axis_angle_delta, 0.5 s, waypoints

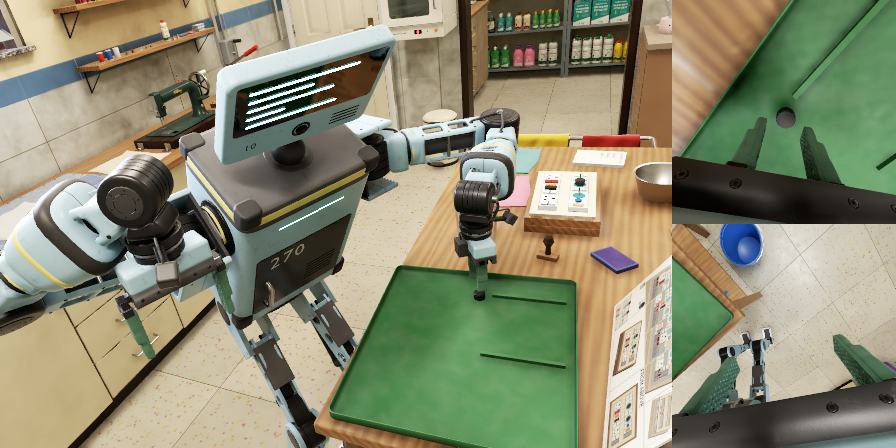R 380 -359 337, 0 0 -100, 0 -100 0, 110. L 381 264 56, 1 0 -100, 84 -55 1, 41. Base. Camera 972 -485 757, -73 49 -48, 62 77 -16

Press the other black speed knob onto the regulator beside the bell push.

right position: 0.0 0.0 0.0
left position: 0.3 0.0 -3.5; rotation: -0.95 -0.28 0.14 0.1
base: 0.0 0.0 0.0
